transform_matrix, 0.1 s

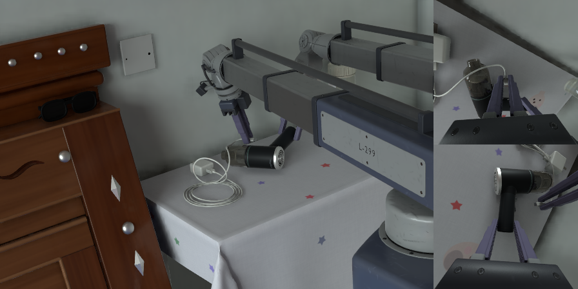R 778 -163 62, 10 32 -94, 91 35 22, 35. L 844 -74 61, 6 -32 -94, 49 -82 31, 10. Camera -533 888 678, 79 -50 -35, -56 -82 -10
right matrix: -0.397 0.912 0.104 0.778 0.880 0.347 0.324 -0.163 0.259 0.220 -0.940 0.062; gripper: 0.035
left matrix: 0.872 0.486 0.064 0.844 0.479 -0.817 -0.322 -0.074 -0.104 0.311 -0.945 0.061; gripper: 0.010

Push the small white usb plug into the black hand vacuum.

right matrix: -0.397 0.912 0.103 0.778 0.878 0.345 0.331 -0.163 0.266 0.221 -0.938 0.062; gripper: 0.025
left matrix: 0.871 0.490 0.038 0.819 0.482 -0.836 -0.262 -0.095 -0.096 0.246 -0.964 0.056; gripper: 0.005
